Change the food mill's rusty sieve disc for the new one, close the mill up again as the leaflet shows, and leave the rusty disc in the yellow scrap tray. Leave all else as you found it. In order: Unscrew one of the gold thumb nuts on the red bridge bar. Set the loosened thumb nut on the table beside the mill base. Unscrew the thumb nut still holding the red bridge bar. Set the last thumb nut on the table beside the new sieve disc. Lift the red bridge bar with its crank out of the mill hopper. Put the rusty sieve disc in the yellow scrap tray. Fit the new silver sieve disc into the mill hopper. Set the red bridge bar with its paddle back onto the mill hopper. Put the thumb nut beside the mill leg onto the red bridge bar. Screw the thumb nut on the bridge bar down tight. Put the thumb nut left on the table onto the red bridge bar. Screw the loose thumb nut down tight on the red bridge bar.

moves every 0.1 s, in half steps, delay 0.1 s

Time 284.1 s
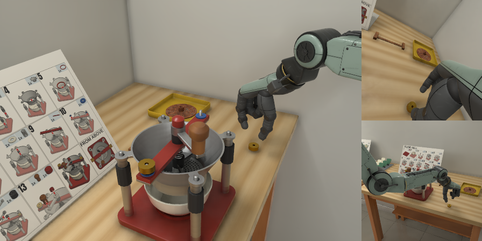C531 R544606420500600499446501584025t519526648i520587650m508553589r487549579e608532325

hold
hold
R500500500500498500500
R500502500t501501500i500498500
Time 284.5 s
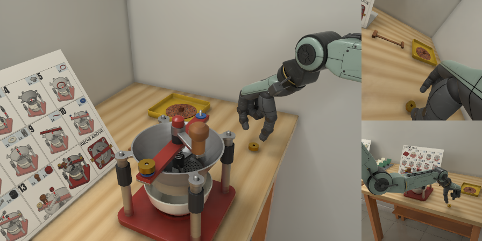C531 R544606420500600500446501584025t519526648i520587650m508553589r487549579e608532325

R500514500
R500526497t500505499i500494499m500500499r500500499
R502532496t500501500i500498500m500500501r500500501
R502532499i500498500m500500501
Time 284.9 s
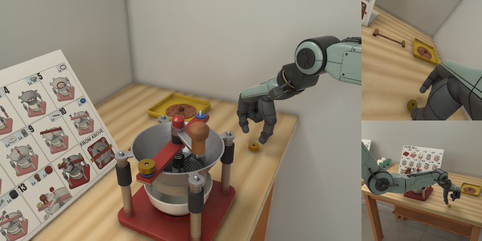C531 R545609420500600499445501584022t520527648i520585650m508553589r487549579e608531326

R502530499t500505500i500494499m500500499r500500499
R502524499t500500501i500499500m500500501r500499500
R502514499t500501500i500498500m500500501r500500499
Rt500498500i500503500m500500501r500500501
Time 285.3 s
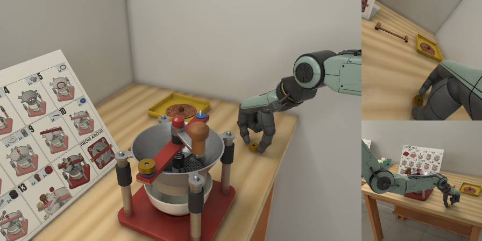C531 R545616419500600499445501584016t520531648i520581649m508552589r487548579e607531327

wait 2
Rt500501500i499500500
Rt500504500i500497500
hold
Rt500504500
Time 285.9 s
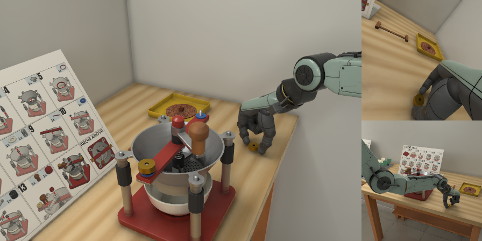C531 R545616419500600499445501584018t520530648i520583650m508552590r486548580e607531327

Rt500503500i500497500
R498500501t500503500
Rt500503500i500497500
Rt500503500i500497500
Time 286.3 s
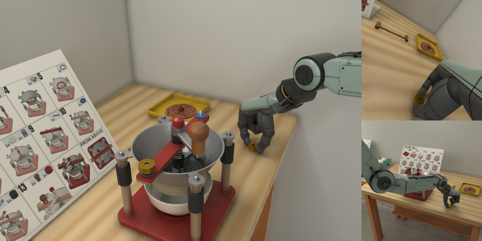C531 R545616420500600499445501584011t520535648i521579650m508552590r487548580e607530328

R502500499t499503500
R502498499t499500500i500501500
R502486499t500503499i500497499m500500499r500500499
R500472500t501507498i501493498m500500496r500500496
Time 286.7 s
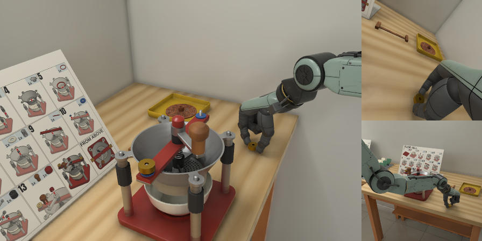C531 R545616419500600499445501584010t519536649i521579650m508552590r487548580e607531327

R500470500t501509498i501491498
R499478498m500500496r500500496
R499488498t500504499i500496499m500500496r500500497
Rt499495502i499505502m500500504r500500504
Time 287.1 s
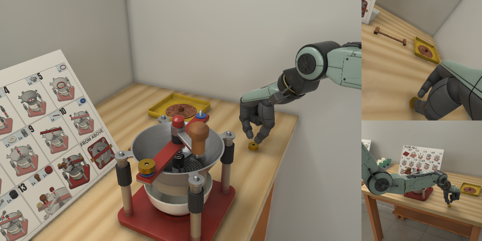C531 R545610419500600500445500584000t520544647i522570648m508552585r487548575e608531325

Rt499497502i499503502
Rt499499502
Rt500504501i500498501
Rt500505500i500497500
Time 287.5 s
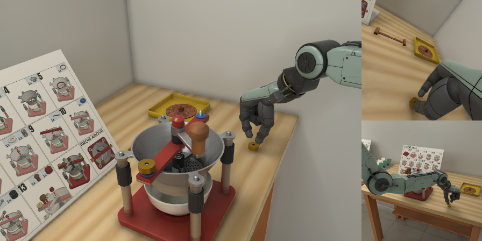C531 R545610419500600499445501584001t519542649i521573650m508552589r487548580e608532325

Rt500506500i500496500
Rt500505500i501495500
Rt500504500
R500486500i501495500
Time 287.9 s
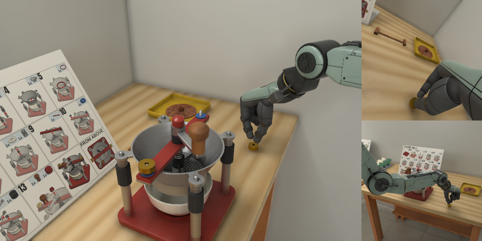C531 R545610419500600499445501584000t519548649i522568650m508552589r486548580e608532325

R497460500500496500500i500495500
R488444492500482500500t500502500i500497500
R477444480500460500500t501506498i501495498m500500499r500500499
R468450472500446500500t501509497i501492497m500500497r500500496
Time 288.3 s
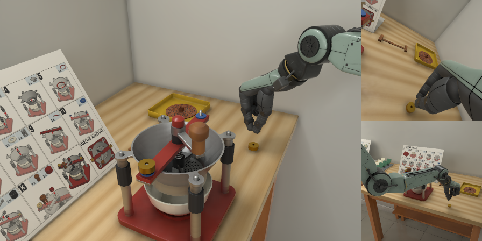C531 R543601418500600500437500578000t519549649i522565651m508552589r486548580e609532324

R461452470499438498500t501512496i502490496m500500496
R458454470497434500500i502489496m500500496r500500496
R458454470498432501500m500500496r500500497
R458454470498432501500m500500496r500500497
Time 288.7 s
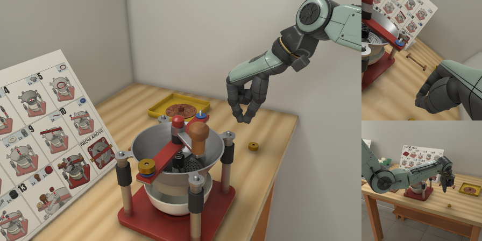C531 R535591411501600501408501540000t519551649i522565650m508552585r487549575e607530328

R458452470497432500500m500500496r500501497
R458452470497432500500m500500496r500501497
R455454467497432500500m500500496r500501497
R454456466497432500500m500500497r500501497
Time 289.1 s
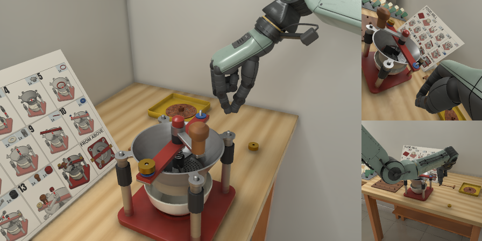C531 R525580405501600502401501489000t519551649i522565650m508552580r486550571e601524338

R457454466497432500500m500501497r500501497
R458452465497432500500r500501498
R457452466497432500500m500501499r500501498
R458458467497436500500r500501499
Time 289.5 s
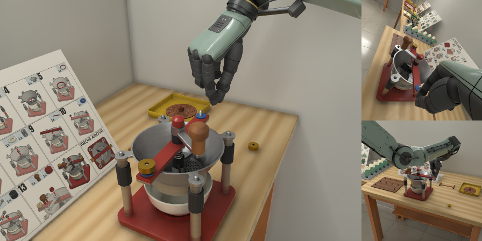C531 R516571397500600501419501441000t519551649i522565650m508553576r486551568e589513348

R463474473499444498500
R470488478499452498500
R481504485499470498500
R493520495
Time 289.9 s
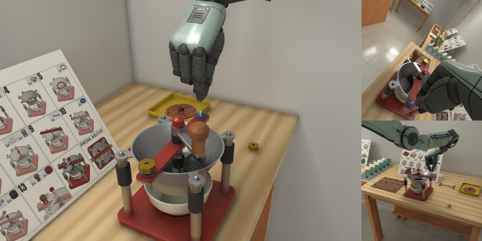C531 R508566392500600501449501414000t519551649i522565650m508554576r486552567e575496355

R502520499500498500500
hold
R500502500
hold
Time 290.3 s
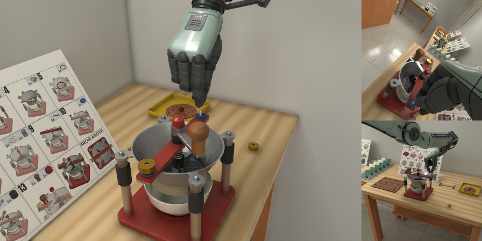C531 R508569391500600501451501413000t519551649i522565650m508554576r486552567e573492357

hold
R504482505500510500500
R511466509500518500500t501504498i501495498m500500502r500499502
R520472514500530500500t500489500i498509500m500500505r500499506
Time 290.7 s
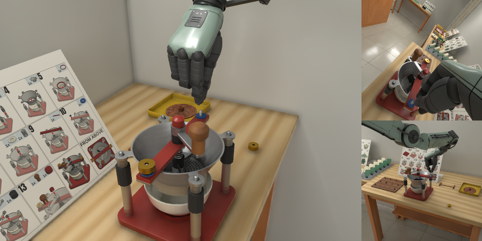C531 R508567392501600501446501416000t519551649i522565650m508554576r486552567e574494356

R528488520498544501500t500477500i497520500m500500508r500497511
R535502525498554501500t500477500i497521500m500499510
R539512530500560500500t500484500r500499506
R542520533500566500500m500499504r500500503
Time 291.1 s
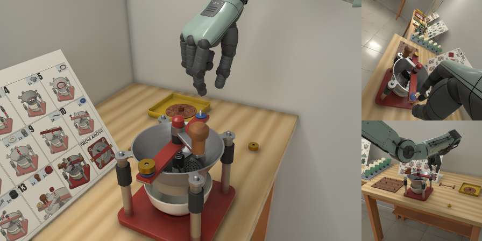C531 R515564397500600501421501439019t519530649i520584650m508553586r487548578e585508351

R542532533500568500500m500500502
R543544531500568500500
R543556531500568500500
R542566530502568499500
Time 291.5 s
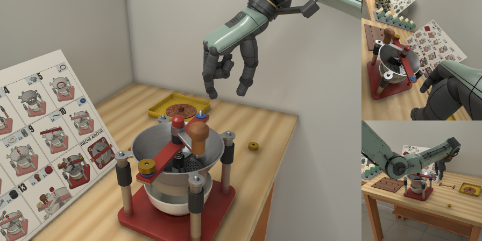C531 R524572404501600499401501487025t519525649i520587650m508552589r487548580e597520342

R542570530503568500500
R542572530503568500500
R543572531503568500500
R543572534503568500500
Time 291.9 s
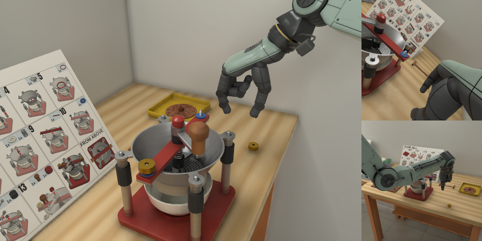C531 R534588411501600499408501538025t519525649i520587650m508552589r487548580e606529331

R542570535502566499500
R539566532502562499500
R530554525504550499500
R522538516504534499500
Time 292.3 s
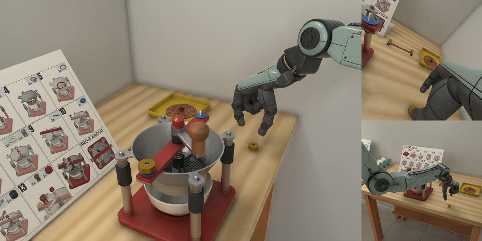C531 R542602418500600498436502577025t519525649i520587650m508552589r487548580e609531326

R512518508504518499500
hold
hold
hold
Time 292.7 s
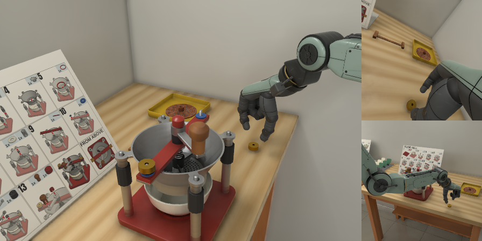C531 R545606419500600500445500584025t519525649i520587650m508552589r487548580e609532324

R500516500499500498500t500504500i500497500
R501530502r500500499
R500534503t501507499i501493499m500500497r500500497
R500532500t500501500i500498500m500500501r500499500
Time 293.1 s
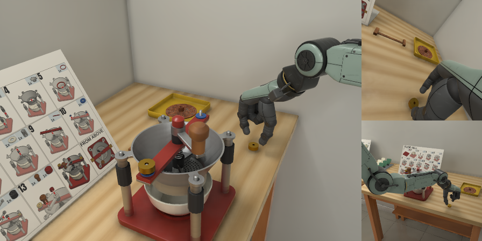C531 R545610420501600499445501584021t519529649i520585650m508552589r487549579e608531326

R500530497t500502500i500498500m500500501r500500501
R499524498t500498501i500501501
R500514500
hold
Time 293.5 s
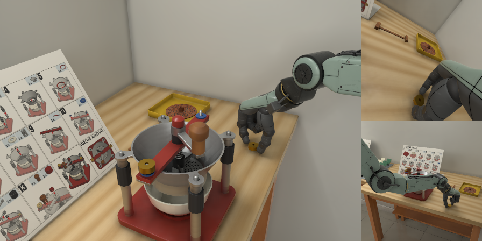C531 R545616419501600499445501584018t520530649i520583650m508552589r487548580e607530328

hold
hold
R500502500t500505500i500495500
Rt500507500i501493500
hold
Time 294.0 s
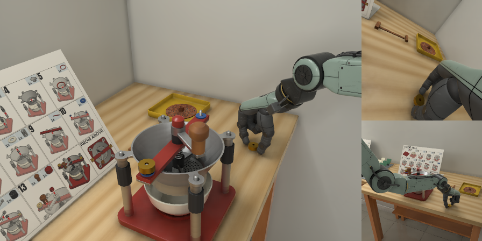C531 R545616420500600499445501584016t520531649i520581651m508552589r486548580e607530328

R500504500t500506500i501493500
Rt499506500i500493500
R502504499t500503499i500496499
Rt501507497i501493497m500500499r500500498
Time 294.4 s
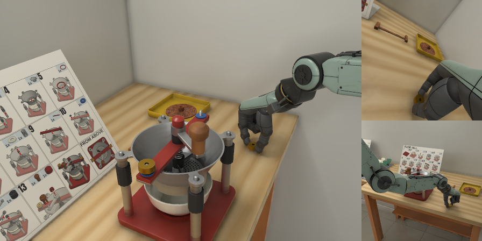C531 R544616420500600500445500584009t519536650i521576651m508552589r486548580e607530328

Rt501511496i502489496m500499496r500500496
Rt501512496i502487496
R503502497m500500496r500500496
Rt501511497m500500496r500500497
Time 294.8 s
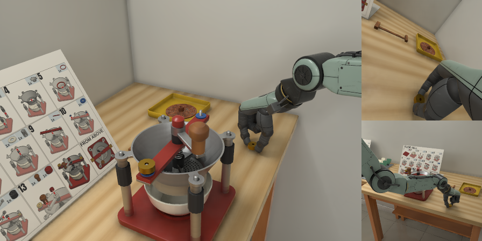C531 R545616420500600500445500584008t519537648i521576650m508552586r487548576e607530328

R502500499m500500496r500500497
R502488499m500500496r500501497
R500476500
R498470501m500500496r500501497
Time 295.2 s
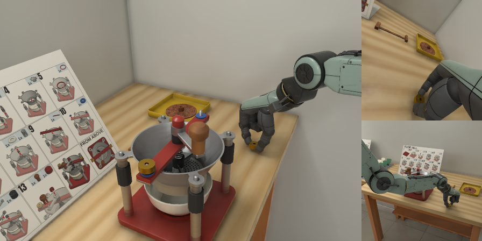C531 R545615419500600499445501584008t519537648i521576650m508552581r486549572e607531327

R499474498
R500486497m500501497r500501497
R500496500
hold
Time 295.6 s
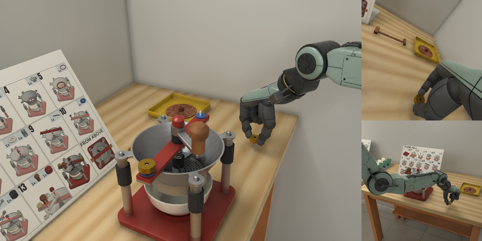C531 R545610419501600499445501584008t519537648i521576650m508553577r486550569e608532325

Rm500501499r500501499
R500496500
R500474497500498500500
R496452493500490500500
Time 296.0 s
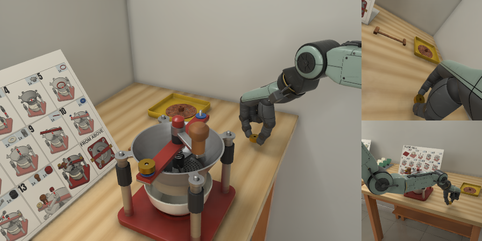C531 R545610419501600499445501584009t519537648i521576650m508554576r486551568e608531326

R484444485500472500500
R470446478500452500500
R462448472500440500500
R460450469498434501500
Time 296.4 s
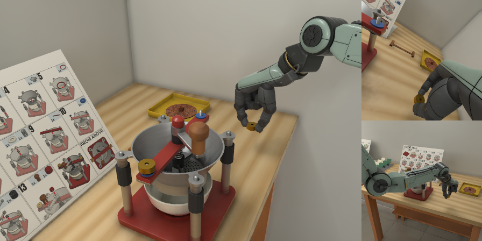C531 R541598415501600500425500566009t519537648i521576650m509554576r486551568e609532324

R458452467497432500500
R458454467497432500500
R458452467498432501500
R457452466498432501500
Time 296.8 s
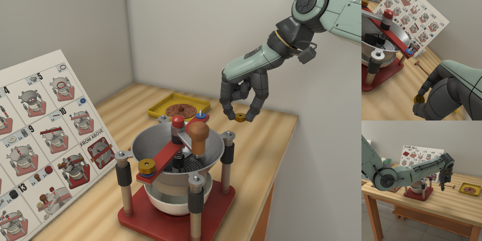C531 R531587408501600501402501521009t519537648i521576650m509554576r486551568e606529331

R457450466497432500500
R458450467497432500500
R461450468497430500500
R460452466497430500500
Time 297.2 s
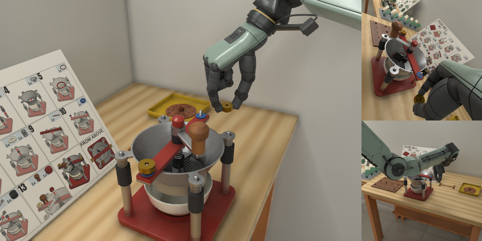C531 R522577401501600501405501469009t519537648i521576650m509554576r486551568e597521341

R458454467497432500500
R458456467497432500500
R461466470499438498500
R466480474499446498500
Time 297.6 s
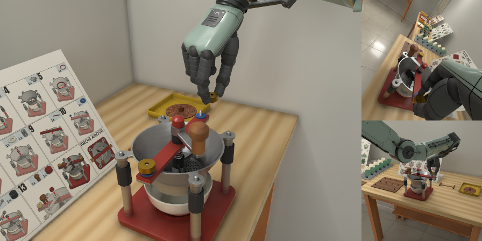C531 R513567394500600501433501426009t519537648i521576650m509554576r486551567e584508350

R479500482499464498500
R491518492499484498500
R500520497
R501508502
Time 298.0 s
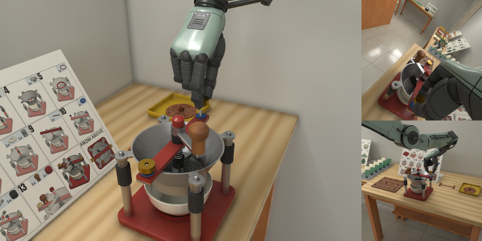C531 R509569390501600501451501413009t519537648i521576650m508554576r486551567e574495355

hold
hold
hold
R496506501
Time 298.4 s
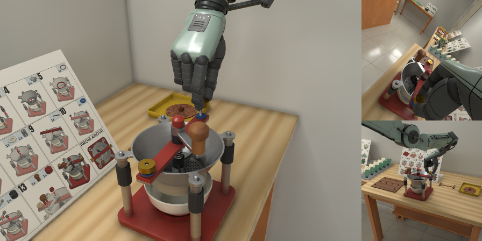C531 R509569391501600501451501413009t519537648i521576650m509554576r486551567e574495356

R494512502
R497514503
R498512501
R500510500
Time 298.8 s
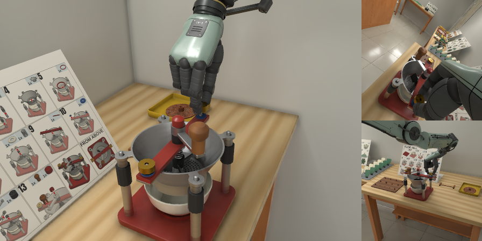C531 R509572391501600500451501413009t519537648i521576650m508554576r486551567e572491357

R498510501
R500506500
hold
hold
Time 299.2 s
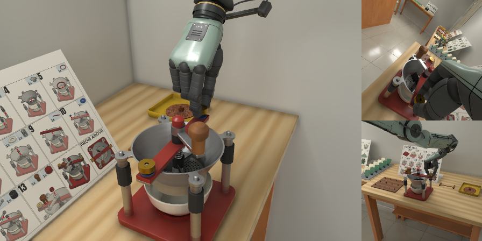C531 R508574391501600500451501413009t519537648i521575650m509554576r486551567e571489358

R500502500501508502500t503513497i502486496
R500502500501518502500t503514496i502484495
R500502500500528500500t502515496
R500502500500536500500t502515496
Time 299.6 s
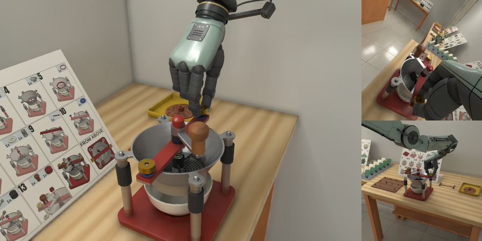C531 R508574391500600501443501418009t520537648i521575650m509554576r486551567e575495355

R500502500500540500500
R500502500500546500500
R500502500500554500500
R502502499500558500500
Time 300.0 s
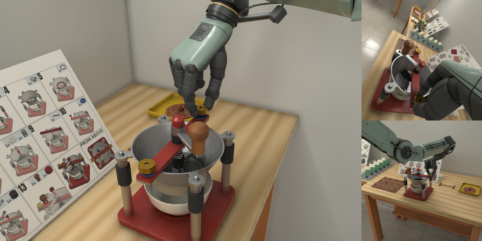C531 R508574391501600500419501441009t520537648i521575650m509554576r486551567e583509348

R500502500500566500500
R500502500500572500500
R502502499501574502500
R502502499501572502500
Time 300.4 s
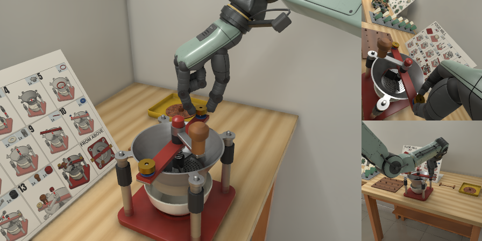C531 R509574391501600499401501488009t519537648i521575650m509554576r486551567e592521336

R501502502500568500500
R501502502502566499500
R500502500502564499500
R502502499503564500500
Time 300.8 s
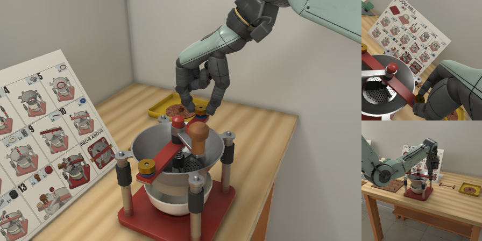C531 R509574391501600499408501539009t519537648i521575650m509554576r486551567e597529324

R503502500503562500500
R503502500502562499500
R502502499502562499500
R502502499502562499500
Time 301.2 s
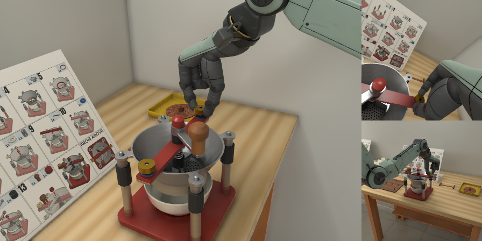C531 R509574391500600499436501577008t520537648i521575650m509554576r486551567e598531317

R503502500499564498500
R503502500499566498500
R502502499500566497500
R500502500500568497500
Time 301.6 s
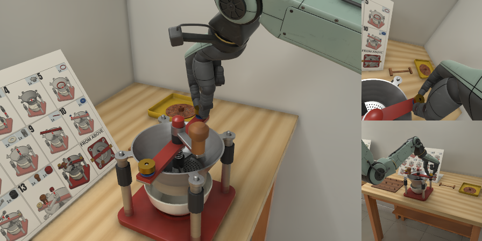C531 R509574391499600499481501598008t520537648i521575650m509554576r486551567e592530316

R500502500500572497500
R500502500500574497500
R500502500500576497500
R500502500500572500500
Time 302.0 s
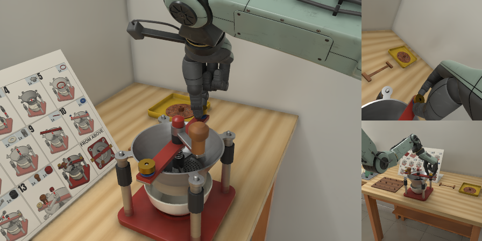C531 R508574391499600499536501593009t520537648i521575650m509554576r486551567e579522319

R500502500500564500500
R500502500499558498500
R500502500499554498500
R500502500499548498500
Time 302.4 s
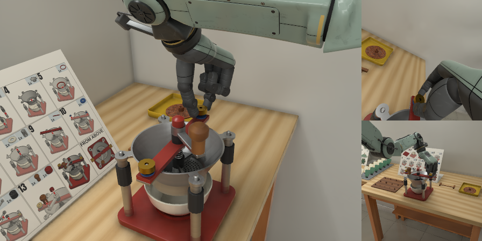C531 R508574391499600500575501566009t520537648i521575650m509554576r486551567e565510325

R502502499499530498500
R502502499498512501500
hold
hold
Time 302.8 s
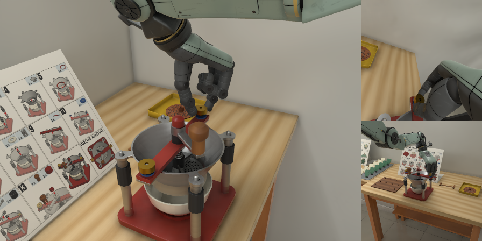C531 R508574391499600500587501550009t520537648i521575650m509554576r486551567e558500330

R500502500499498498500t501510498i501490498
Rt500502499i500498499
R500502500500494500500t499500500i500501500
R502502499500488500500t500499500
